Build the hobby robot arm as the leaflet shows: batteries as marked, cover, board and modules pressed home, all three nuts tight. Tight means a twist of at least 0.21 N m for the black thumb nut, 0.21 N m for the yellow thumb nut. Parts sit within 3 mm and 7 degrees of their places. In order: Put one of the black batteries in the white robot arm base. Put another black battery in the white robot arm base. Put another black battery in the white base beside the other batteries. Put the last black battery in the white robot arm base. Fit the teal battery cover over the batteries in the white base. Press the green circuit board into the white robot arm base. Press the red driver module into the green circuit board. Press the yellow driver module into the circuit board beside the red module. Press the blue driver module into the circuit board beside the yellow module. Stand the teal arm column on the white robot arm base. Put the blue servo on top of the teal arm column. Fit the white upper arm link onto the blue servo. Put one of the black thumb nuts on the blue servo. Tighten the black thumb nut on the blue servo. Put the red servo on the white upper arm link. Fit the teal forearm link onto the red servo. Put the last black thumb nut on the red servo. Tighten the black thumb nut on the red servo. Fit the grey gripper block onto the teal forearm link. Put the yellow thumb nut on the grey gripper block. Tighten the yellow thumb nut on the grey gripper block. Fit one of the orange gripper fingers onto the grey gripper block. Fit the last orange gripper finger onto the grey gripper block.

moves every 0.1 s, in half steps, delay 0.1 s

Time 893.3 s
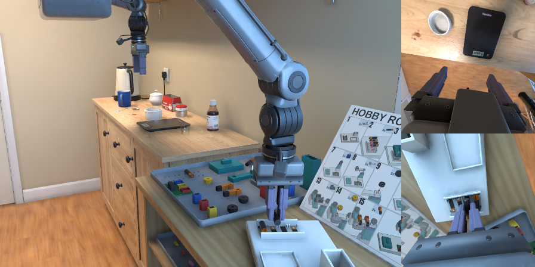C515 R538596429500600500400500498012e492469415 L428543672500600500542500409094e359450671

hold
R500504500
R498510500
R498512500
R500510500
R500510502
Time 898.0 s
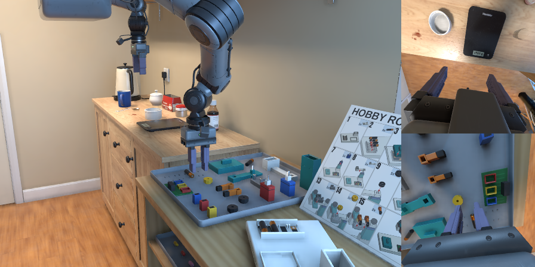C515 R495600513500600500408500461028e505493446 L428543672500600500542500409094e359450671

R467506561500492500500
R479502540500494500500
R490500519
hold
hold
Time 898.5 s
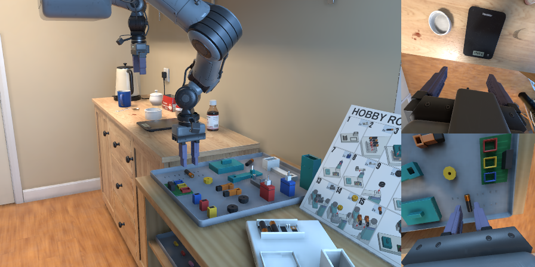C515 R489601525500600500410500456028e506499459 L428543672500600500542500409094e359450671

hold
R500516498500500502500
R500532498
R498536499
R500530502
R500518500
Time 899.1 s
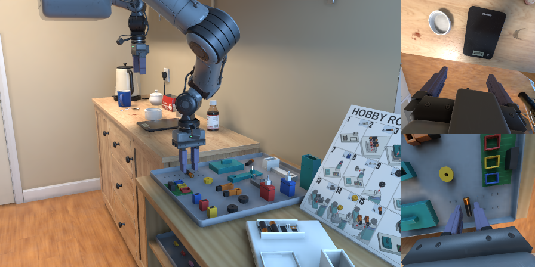C515 R488606524499600500410499456028e505501460 L428543672500600500542500409094e359450671

hold
hold
R500498500502500500472
hold
R500500500
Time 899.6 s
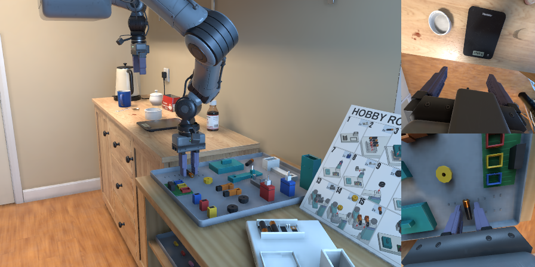C515 R488608524500600500410500456028e504502460 L428543672500600500542500409094e359450671

hold
hold
hold
hold
hold
R500480500e509488502
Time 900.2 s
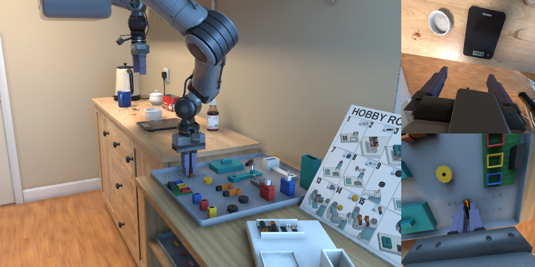C515 R488608524500600501410500456012e504502459 L428543672500600500542500409094e359450671

R503462495
R517458475500502500500
R529466450498506500500
R542478426498510500500
R553490411500512500500
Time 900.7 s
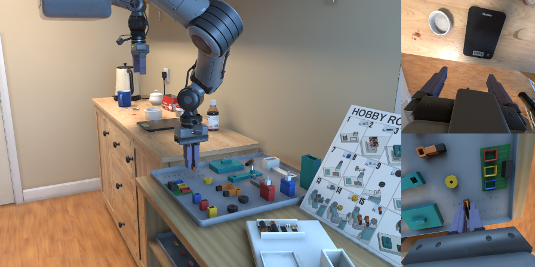C515 R492600519500600500409500458012e506496453 L428543672500600500542500409094e359450671

R557494404500514500500
R557496404500514502500
R557496404502512500500
R559496402502512500500e479452437
R559494402500514500500e482454449
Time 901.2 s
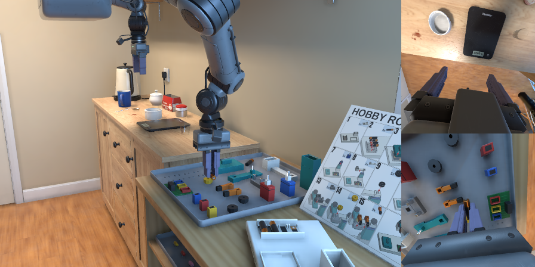C515 R507598493499600501405500469012e501484432 L428543672500600500542500409094e359450671

R560494405500514500500e479462456
R557496404500514500500e479468462
R557496402500512500500e482470469
R559494404500512500500
R559494404500514498500
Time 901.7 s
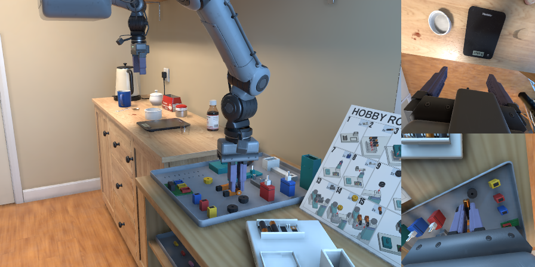C515 R523597466499600501402499481012e496474420 L428543672500600500542500409094e359450671

R557496404500514498500
R557498404500512500500
R555500411500512500500
R548500418500512500500
R535502438500508500500
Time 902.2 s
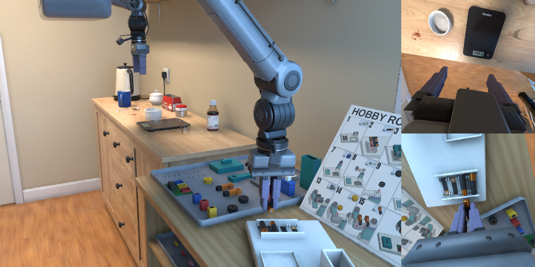C515 R538596439500600501400500494012e493471417 L428543672500600500542500409094e359450671

R523502459498504500500
R510502483498502499500
R503500497500502498500
R500500498
hold
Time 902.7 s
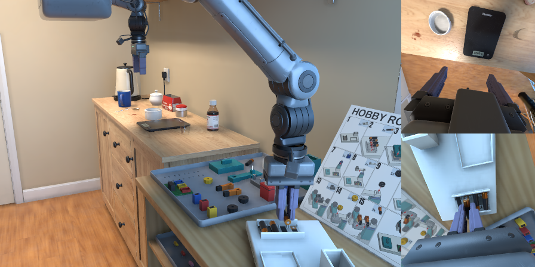C515 R544596430500600501400500499012e494472418 L428543672500600500542500409094e359450671

hold
R500506500
R500510502500498502500
R500512502
R500510500
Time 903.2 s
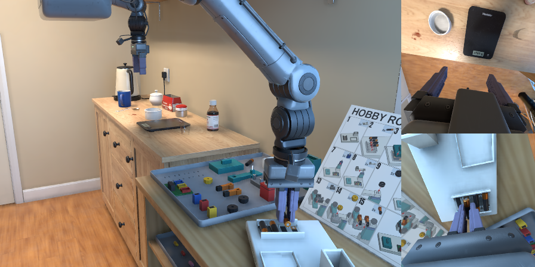C515 R544597430499600501400499498012e494473419 L428543672500600500542500409094e359450671

R500510500
R500512500
R500512500
R500510500
R500510500
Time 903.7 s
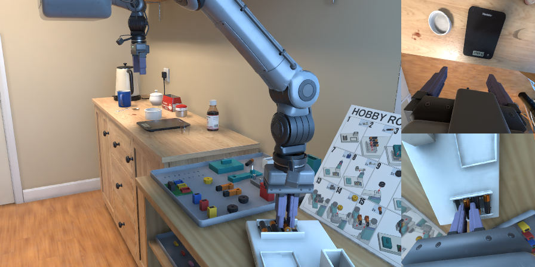C515 R544601430499600501400499498012e495475420 L428543672500600500542500409094e359450671

R500512500
R500510500
hold
hold
R500500500500500500510
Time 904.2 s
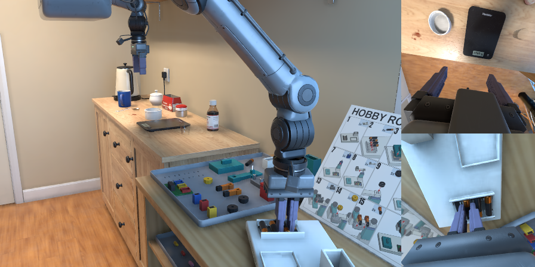C515 R544603430499600501400499498012e496477421 L428543672500600500542500409094e359450671

R502500500500500500504
hold
hold
hold
hold
hold
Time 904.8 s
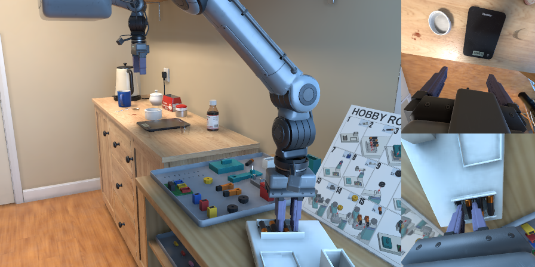C515 R544603430500600501400500498016e496477421 L428543672500600500542500409094e359450671

R498502500
hold
hold
hold
hold
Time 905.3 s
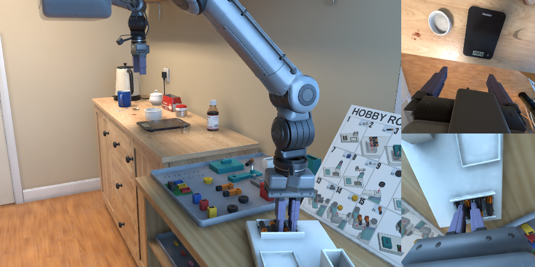C515 R544603430500600501400500498016e496477421 L428543672500600500542500409094e359450671

R499480502
R499460506
R499454531500504500500
R498460560500508500511
R497470589500510500500e512490507
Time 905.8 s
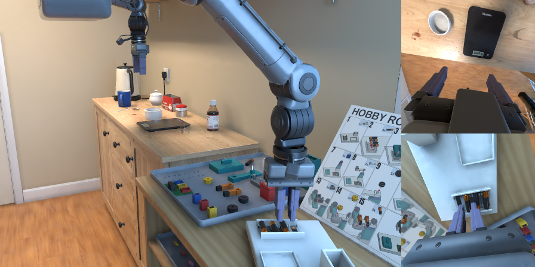C515 R544596432500600501400500499016e494472418 L428543672500600500542500409094e359450671

R497480606500514500500e521500520
R497484616500514500500
R495486614500514502500
R495486614500514502500
R495488614500514500500
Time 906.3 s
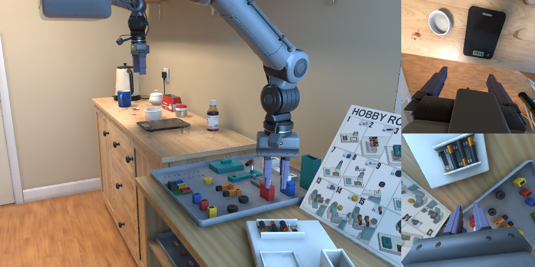C515 R543590461500600501401500511027e499473424 L428543672500600500542500409094e359450671

R495492616500514500500
R495498614500514500500
R495506614500514500500e534530572
R494514612500514500500e534530582
R497518614500514500500
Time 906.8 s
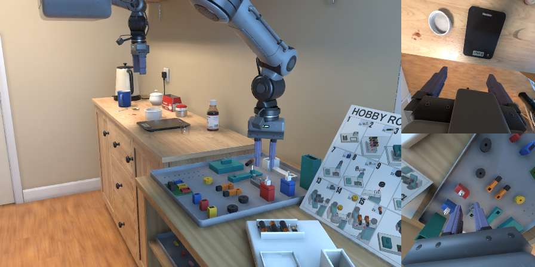C515 R542589493500600501403500525027e508481439 L428543672500600500542500409094e359450671

R495520614500514500500
R495520614500514500500
R494520612500514500500
R494518611500514500500
R495518606500514500500
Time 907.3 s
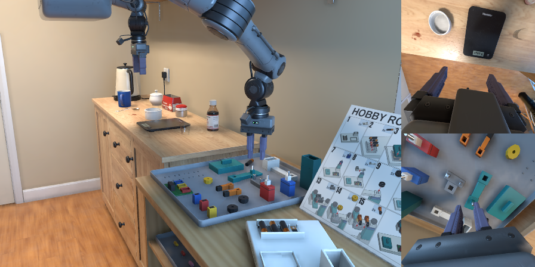C515 R541594524500600501407499538027e514490465 L428543672500600500542500409094e359450671

R496520596500512500500
R497522581500510500500
R496520561500506500500
R498516542500504498500
R501510520
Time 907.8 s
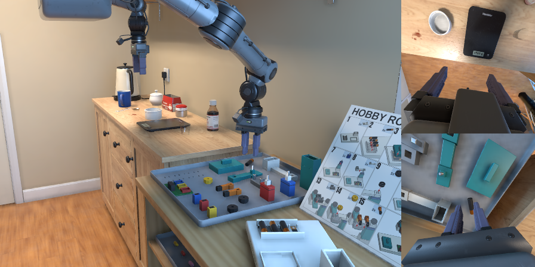C515 R540600549499600501412499547027e511496490 L428543672500600500542500409094e359450671

hold
R502500500
hold
R500502500
R500516498500502500500
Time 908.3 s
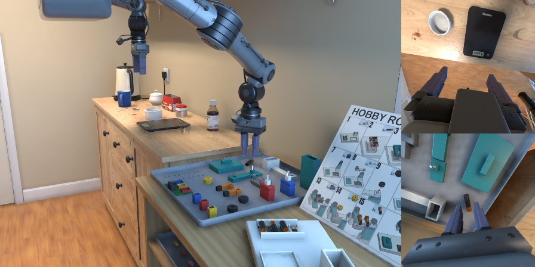C515 R540601551500600500412500548027e510496494 L428543672500600500542500409094e359450671

R500530498
R498534500
R500528502
R502516500
hold
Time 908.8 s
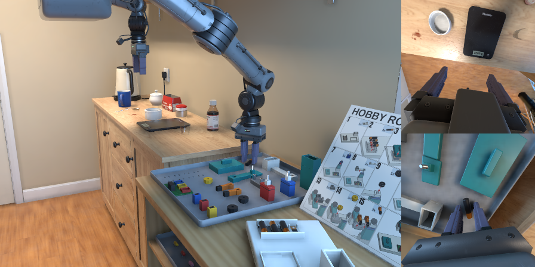C515 R540608551500600500413500549027e508499498 L428543672500600500542500409094e359450671

hold
R500500500500500500473
hold
hold
hold
hold
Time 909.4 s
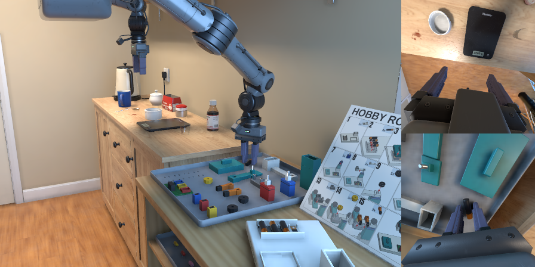C515 R540608551500600500413500549017e507499498 L428543672500600500542500409094e359450671

hold
hold
hold
R500480500e512486491
R501460494
R505452470500496500500
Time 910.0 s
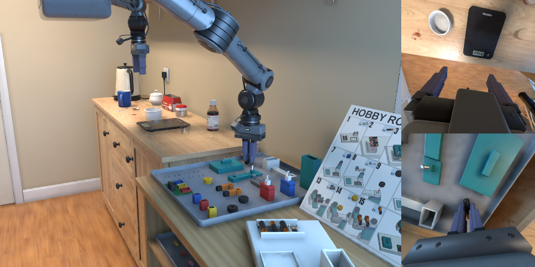C515 R540605551500600500413500549012e508498497 L428543672500600500542500409094e359450671

R504456441500492500500
R508464414500490502500
R510472397500488502500
R510478389500486500500
R508478389500486500500
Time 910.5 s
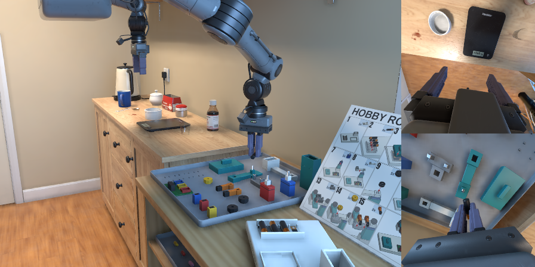C515 R542595530500600501409500541012e514492474 L428543672500600500542500409094e359450671

R508478389500486502500
R510478389499486502500e491464412
R510480389498486500500e486462417
R511480390500486500500e480462418
R508486389500486500500
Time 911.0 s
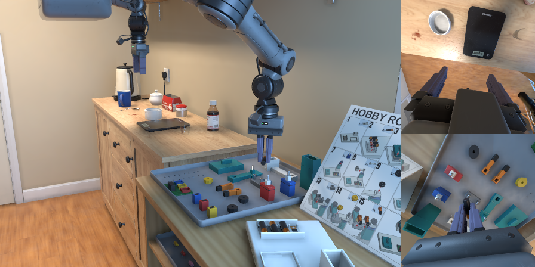C515 R544589499500600500404500528012e511483448 L428543672500600500542500409094e359450671

R510492389500486500500
R510498387500488500500
R510506387500488500500
R510514389500486500500
R510520389500486500500
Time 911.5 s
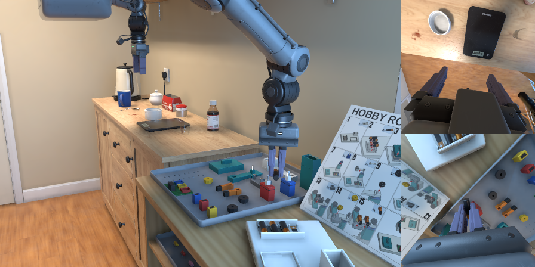C515 R547588468499600500401499515012e503475429 L428543672500600500542500409094e359450671

R508524389500486500500
R509524391500486500500
R510520397500488498500
R509518407500490498500
R505514429500492500500
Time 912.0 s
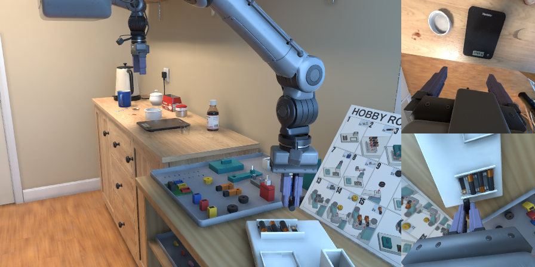C515 R549594438500600500400500502012e498474422 L428543672500600500542500409094e359450671

R504510456500494500500
R503506479
R501502494
hold
hold
R500502500
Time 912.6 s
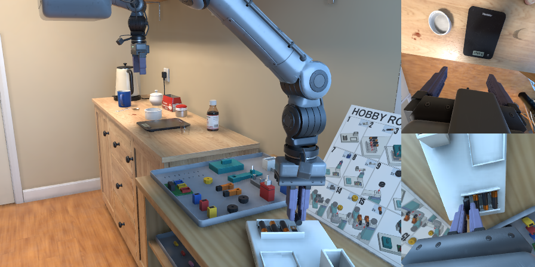C515 R550596430500600500400500499012e497474422 L428543672500600500542500409094e359450671

R500506502500498500500e508498506
R500510502
R500512502
R498512499498500500500
R500510500
